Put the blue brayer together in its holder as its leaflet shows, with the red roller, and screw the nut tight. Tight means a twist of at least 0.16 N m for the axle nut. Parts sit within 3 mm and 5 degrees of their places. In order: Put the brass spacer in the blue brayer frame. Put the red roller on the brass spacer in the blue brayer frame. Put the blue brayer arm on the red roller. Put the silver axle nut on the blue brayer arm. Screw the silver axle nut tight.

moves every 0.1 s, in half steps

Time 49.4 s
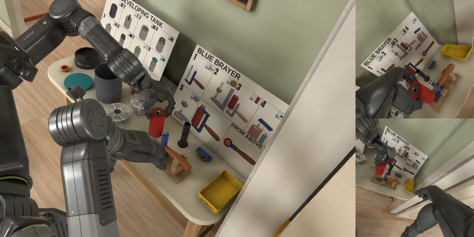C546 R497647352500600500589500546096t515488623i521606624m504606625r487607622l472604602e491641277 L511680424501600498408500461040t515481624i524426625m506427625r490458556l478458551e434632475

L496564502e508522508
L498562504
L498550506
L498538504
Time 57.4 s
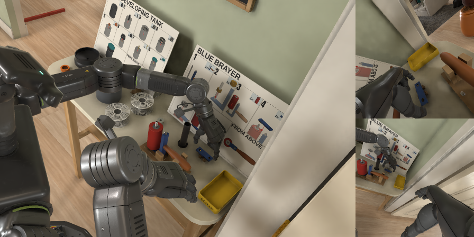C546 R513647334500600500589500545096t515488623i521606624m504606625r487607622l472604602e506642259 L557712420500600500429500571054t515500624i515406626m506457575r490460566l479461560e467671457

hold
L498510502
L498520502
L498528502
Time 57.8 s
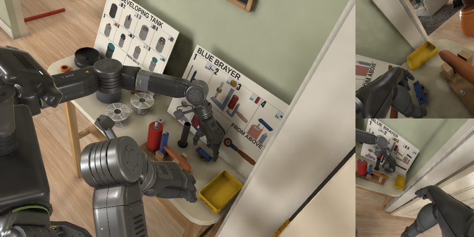C546 R513647334500600500589500545096t515488623i521606624m504606625r487607622l472604602e506642259 L557715420500600500429500571054t515500624i515406626m506456575r490460566l479461560e466672457

L498524502t500497500i500501500
L498516502t500495500i500504500
L498506500t500495500
Lt500495500i500503500
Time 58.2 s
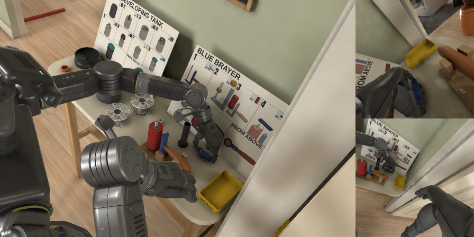C546 R513647334500600500589500545096t515488623i521606624m504606625r487607622l472604602e506642259 L557718420500600500429500571047t515496624i515410626m506456575r490460566l479461560e466674457

Lt500495500i500503500
L496496500t500495500i500504500
Lt500496500
Lt500499500i500499500
Lt500489500i500510500m500500498r500500498l500500499
Lt501478498i501521499m500500497r500500497l500500497
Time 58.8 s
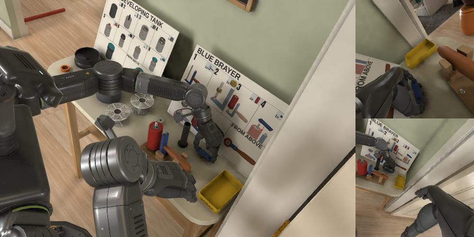C546 R513647334500600500589500545096t515488623i521606624m504606625r487607622l472604602e506642259 L557718420500600500429500571041t515490625i515413626m506456574r490460565l479461559e466674457

L494484498t502471495i502530496m500500497
L490458494m500500497r500500497l501500497
L485426489t502471495i503530496m500500497r500500497l501499497
L483402485m500500497e498446502
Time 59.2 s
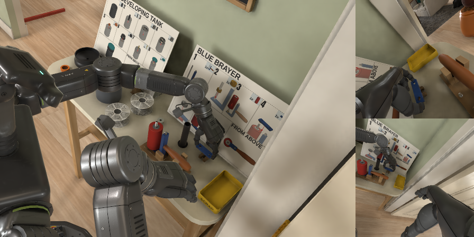C546 R513647334500600500589500545096t515488623i521606624m504606625r487607622l472604602e506642259 L555709419500600500429500571039t515489624i516413626m506456570r490460562l479461555e466671458

L477390483m500500497r500500497l500500498e494438502
L467386487m500500497r500500497l500500498e486438509
L446400494e471450527
L422426504i501530495m500500497r500499497l500499498e452466550
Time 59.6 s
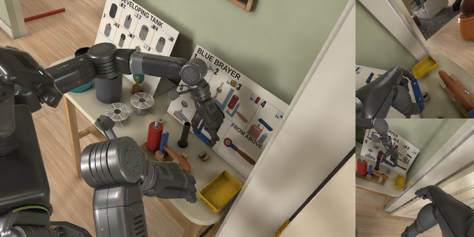C546 R513647334500600500589500545096t515488623i521606624m504606625r487607622l472604602e506642259 L548689416501600501429500571039t514489624i516414626m506456567r490460559l479460553e463659460

L400450510e433478567
L389462515m500500497l500499499
L387464515
L386466513t503471495m500499498r499499499l500499499
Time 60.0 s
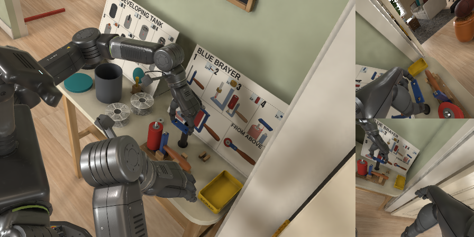C546 R512647334500600500589500545096t515488623i521606624m504606625r487607622l472604602e506641259 L527682419501600501429500570039t515490625i514414625m506456563r490459557l479459552e449656473

L402480508
L428498507
L456510504498502502500t501471495i503529496r500498499
Le484500509
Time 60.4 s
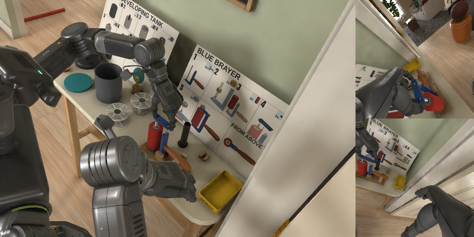C546 R512647334500600500589500545096t515488623i521606624m504606625r487607622l472604602e506642259 L515682420501600500429500571040t516490625i515414626m506455563r490458556l478459551e438657480

hold
hold
hold
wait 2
L496502498
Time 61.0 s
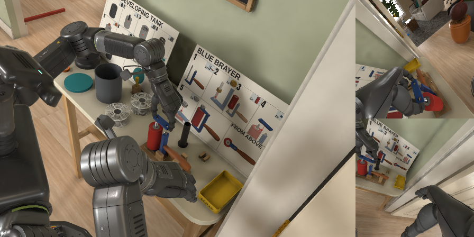C546 R513647334500600500589500545096t515488623i521606624m504606625r487607622l472604602e506642259 L515682420500600500430500571040t515490625i515414626m506455563r490457556l478459551e438656481

L494506496500502500500
L494508496
L496508498
L498510500
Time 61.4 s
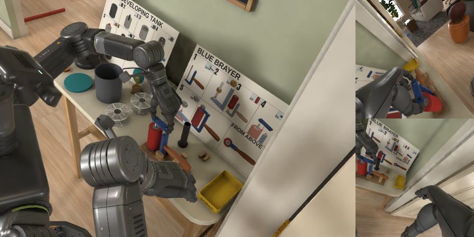C546 R513647334500600500589500545096t515488623i521606624m504606625r487607622l472604602e506642259 L514684420500600500430500572040t515490625i515414626m506455563r490457556l478459551e438657481

L498512502
L498510502
L496510500
L496510500
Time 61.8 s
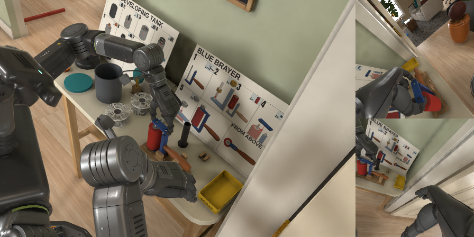C546 R513647334500600500589500545096t515488623i521606624m504606625r487607622l472604602e506642259 L514686420500600500430500572040t515490625i515414626m506455563r490457556l478459551e437658481

L496510500
L498508498
L498508498
L498510498
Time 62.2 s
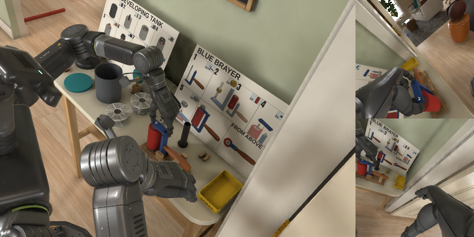C546 R513647334500600500589500545096t515488623i521606624m504606625r487607622l472604602e506642259 L514688420500600500430500572040t515490625i515414626m506455563r490457556l478459551e437659482

L498510500
L500510500
L500508500
L498498500
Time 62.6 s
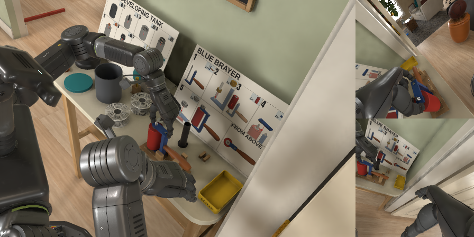C546 R512646334500600500589500545096t515488623i521606624m504606625r487607622l472604602e506641259 L515690420500600500430500571040t515490624i515414626m506455563r490457556l478459551e437660482

hold
hold
hold
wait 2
Lt502476497i502524498
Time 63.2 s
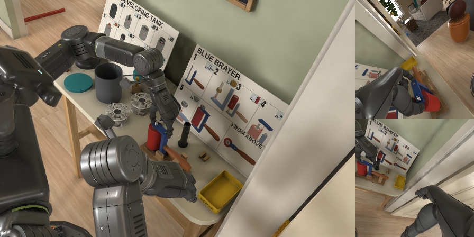C546 R512647334500600500589500545096t515488623i521606624m504606625r487607622l472604602e506642259 L514690420500600500430500572041t515490625i515414626m506455563r490457556l478459551e437660482

Lt501491500i501509500
Lt500501500i500499500
L498494500t500501500i500499500
L498474500t500501500i500498500
L498452500t500502500i500498500
L496442498t500506500i500495500m500500501r500501501l500500501
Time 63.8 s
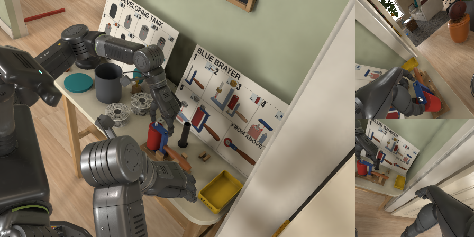C546 R513647334500600500589500545096t515488623i521606624m504606625r487607622l472604602e506642259 L515686420500600500430500572044t515492625i515411626m506455563r490457556l478459551e438658481

L494448498t500507500i500495500m500501505r500502504l500501503
L496466500i500498500m500501506l501503504
Lm500500506r500502506l501502505
Lm500500506r500500504l500501503
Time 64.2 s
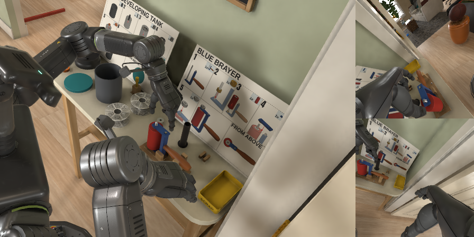C546 R512647334500600500589500545096t515488623i521606624m504606625r487607622l472604602e506642259 L514679419500600500430500572052t515499625i515408626m506456568r490459560l479461555e438656480

Lm500500505r500500503l500500502
Li500499500m500500504r500500502l500500502
L496498506500494500500t500496500i500504500m500500502r500501504l501500503
L497498520500484500500t500490500i500510500
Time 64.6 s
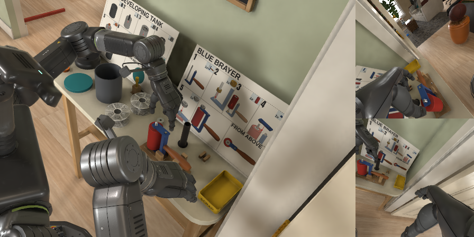C546 R513647334500600500589500545096t515488623i521606624m504606625r487607622l472604602e506642259 L514679420500600500429500571051t515499625i515408626m506456574r490460564l478461558e438656480

L500514542500466500500t500489500i500511500r500500502
L503540564500448498500t500490500i500510500e453506524
L501568576500436500500t500491500i500511500e447512526
L500578580500430500500t500491500i500505500e447514524
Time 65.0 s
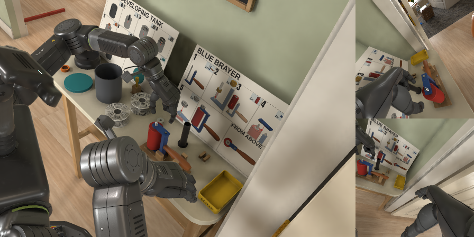C546 R512647334500600500589500545096t515488623i521606624m504606625r487607622l472604602e506642259 L515686430500600500411500546032t515486625i515422626m506456574r490460566l479461559e431656484

L500580580500430500500t500498500i500505500
L502578582502430498500t500498500
L504578582502430498500i500504499
L504578580500432500500t501490498i501511498m500500498r500500498l500500499
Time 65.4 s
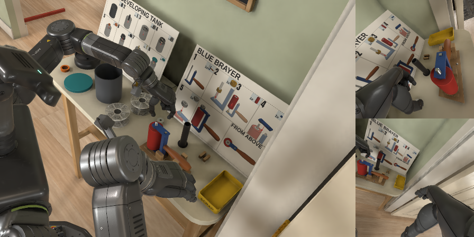C546 R512647334500600500589500545096t515488623i521606624m504606625r487607622l472604602e506641259 L516702446500600500400500501026t515482625i515426626m506456574r490460566l479461559e423661488

L503572568500442500500t500498499i500502499m500500501r499500500l500500501
L500562550500456500500i500498501m500500501r500500501
L499542528502474500500r500500501l500500501
L498520510t500501501
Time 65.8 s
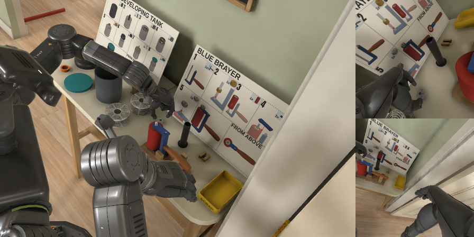C546 R513647334500600500589500545096t515488623i521606624m504606625r487607622l472604602e506641259 L517714457500600500405500470022t515479624i515428626m506456574r490460566l479461560e423666488

hold
hold
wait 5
L500498500
hold
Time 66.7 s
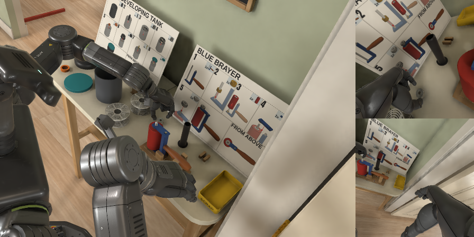C546 R512647334500600500589500545096t515488623i521606624m504606625r487607622l472604602e506641259 L517715457500600500405500470022t515479625i515427626m506456574r490460566l478461560e423666488

hold
hold
L496510500
L494520500e496502502
L492526500
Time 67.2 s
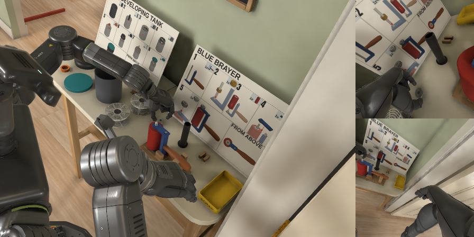C546 R512647334500600500589500545096t515488623i521606624m504606625r487607622l472604602e506642259 L516717457500600500405500470022t515479625i515427626m506456574r490460566l478461560e423667488

L494522500t500496500i499504500
L496514500t500494500i499507500
Lt500494500
Lt500495500i500508500
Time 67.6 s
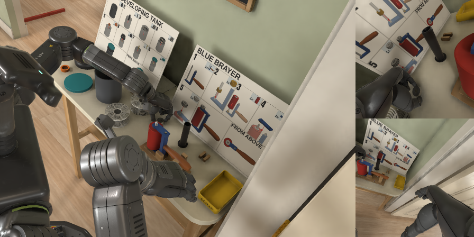C546 R512647334500600500589500545096t515488623i521606624m504606625r487607622l472604602e506642259 L516720457500600500405500470015t515474625i515431626m506456574r490460566l478461560e422667489

Lt500495500i501509499
Lt500495500i501509499
Lt500496499i501508498
Lt501487496i503516495m500500498r500500498l500500498
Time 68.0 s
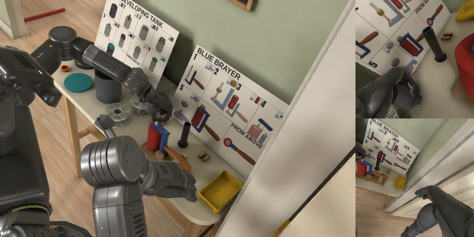C546 R513647334500600500589500545096t515488623i521606624m504606625r487607622l472604602e506642259 L516720457500600500405501470011t515472625i515435626m506456574r490460566l478461560e422667489

Lt502478492i504524491m500500497r500500497l501500497
Lt502475491i504525490m500500497r500500497
Lt502475491i504525490m500500497r500500497l501499497
Lm500500497r500500497
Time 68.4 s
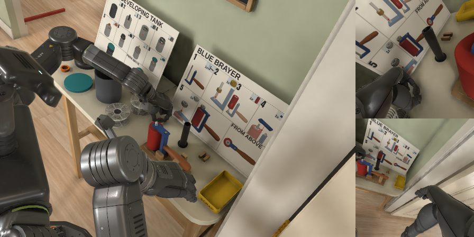C546 R513647334500600500589500545096t515488623i521606624m504606625r487607622l472604602e506642259 L516720457500600500405500470009t515471624i515437626m506456571r490460563l479461557e422668489

L498488500m500500497r500500497l501500498
L498466500m500500497r500500497l500500498
L498434496500498500500
L496408490500494500500m500500497r500499497l500500498
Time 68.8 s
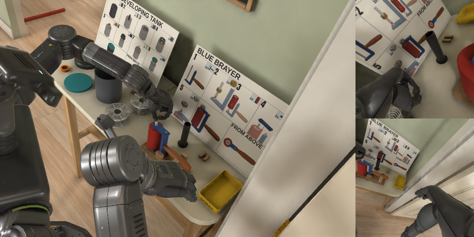C546 R513647334500600500589500545096t515488623i521606624m504606625r487607622l472604602e506642259 L516715457500600500405500469009t515471624i515437626m506456568r490460560l479460554e422665488

L493398474500484500500e518452489
L492400456500470500500m500500497r500499498l500499498e533440480
L491412434500458500500
L490422418500448500500m500499497r499499499
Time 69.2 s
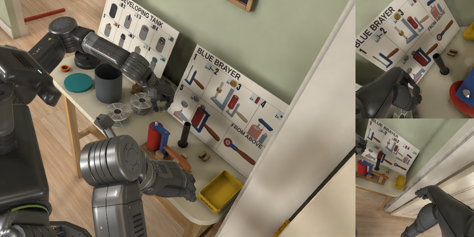C546 R512646334500600500589500545096t515488623i521606624m504606625r487607622l472604602e506641259 L515696450500600500412500453009t515470624i515437626m506456565r490459557l478459552e428655485

L490428410500444500500
L488426410500442502500r500499499l500499499e581430430
L486426415500442502500e570406417
L484434417500442502500e552386404
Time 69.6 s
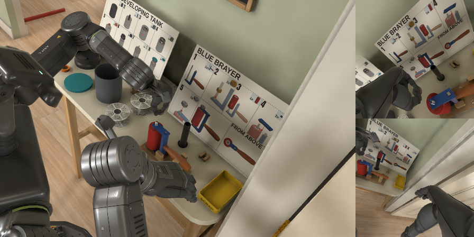C546 R513647334500600500589500545096t515488623i521606624m504606625r487607622l472604602e506642259 L513683433500600500435500424010t515470624i515437626m506455563r490458556l478459551e443641473

L487460435500452500500e530400415
L490502462500472500500e514440445
L493524488500488500500e505478478
L496520502e500492494
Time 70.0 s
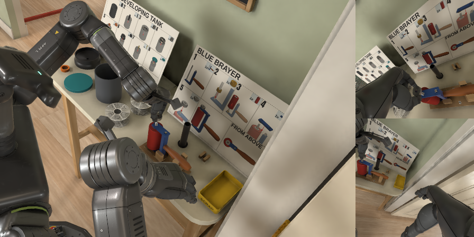C546 R513647334500600500589500545096t515488623i521606624m504606625r487607622l472604602e506641259 L511680424500600500454500411010t515470624i515437626m506455563r490458556l478458551e447628461

hold
L498498500
hold
hold
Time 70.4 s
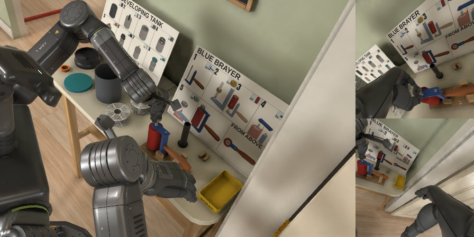C546 R513647334500600500589500545096t515488623i521606624m504606625r487607622l472604602e506641259 L511681424500600500455500411010t515470624i515437626m506455563r490458556l478458551e447627461

hold
hold
L496498502
L496498502
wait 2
L496500502
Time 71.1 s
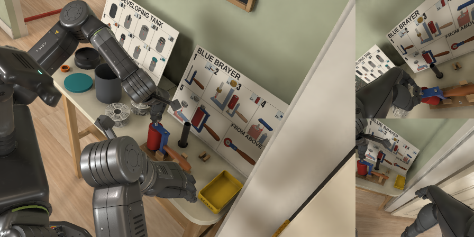C546 R513647334500600500589500545096t515488623i521606624m504606625r487607622l472604602e506641259 L511681424500600500454500411010t515470624i515437626m506455563r490458556l478458551e446627461

L496504502
L494508502
L496508502
L496508502
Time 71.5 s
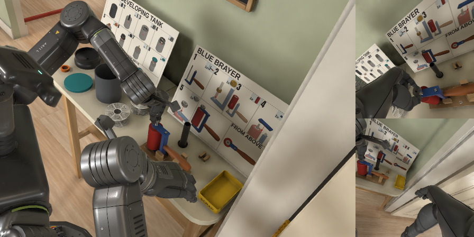C546 R513647334500600500589500545096t515488623i521606624m504606625r487607622l472604602e506641259 L511683425500600500455500411010t515470624i515437626m506455563r490458556l478458551e447628461

L496510502
L496510500
L496510500
L498510500
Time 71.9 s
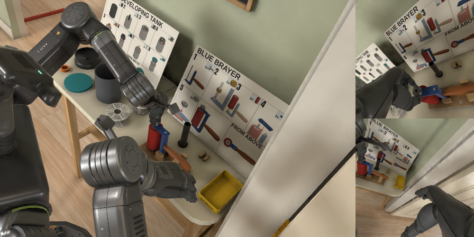C546 R513647334500600500589500545096t515488623i521606624m504606625r487607622l472604602e506641259 L511685424500600500454500411010t515470624i515437626m506455563r490458556l478458551e447629462

L498510500
L498508500
L496498502
hold
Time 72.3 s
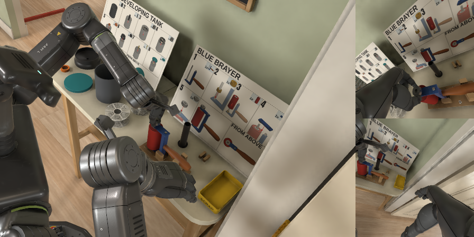C546 R512647334500600500589500545096t515488623i521606624m504606625r487607622l472604602e506641259 L511686424500600500454500411010t516470624i515437626m506455563r490458556l478458551e447629462

Lt503476491r499499499
hold
hold
hold
L498498502500542500500
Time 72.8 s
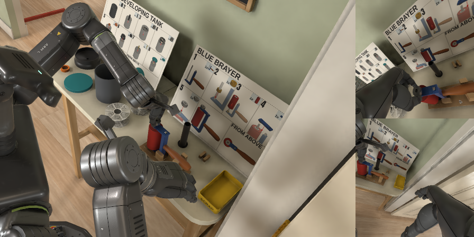C546 R513647334500600500589500545096t515488623i521606624m504606625r487607622l472604602e506641259 L511686424500600500454500411010t516471624i515437626m506455563r490457556l478458551e447629462

L498498502498584500500t502477492i504524491
L498498502498612500500e429538577
L498498502500614498500
L500498500500614498500
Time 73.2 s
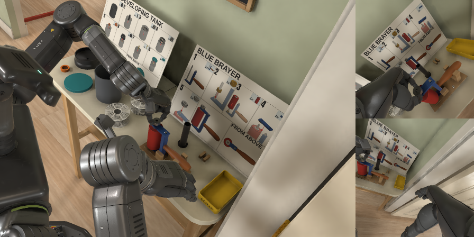C546 R512646334500600500589500545096t515488623i521606624m504606625r487607622l472604602e506641259 L511686425499600500410500456010t518471624i516437626m506455563r490457556l478458551e436636474

L498498498500614498500t500478493i503523492
L498498498498610500500e456554542
L498500498498606500500
L498500498498604500500i502523491e503564518
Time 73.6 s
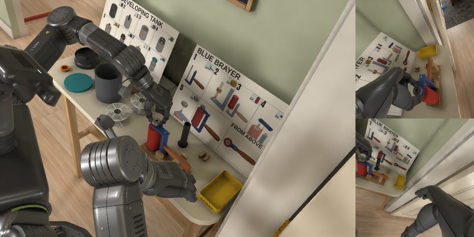C546 R513647334500600500589500545096t515488623i521606624m504606625r487607622l472604602e506641259 L511686424500600501404500527010t517470624i517436626m506455563r490457556l478458551e428646483

L498500498498604500500
L498500498498608500500
L496500498498612500500
L496500498498614500500
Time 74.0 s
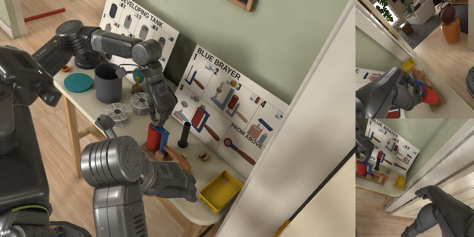C546 R513647334500600500589500545096t515488623i521606624m504606625r487607622l472604602e506641259 L511686424500600500444500583009t517470624i515436626m506455562r490457556l478458551e435658483

L496500498500616500500
L496500498500616500500e588506444
L494500498500614500500t500480493i504522492
L494498498500590500500t500490497i502511497e568490445
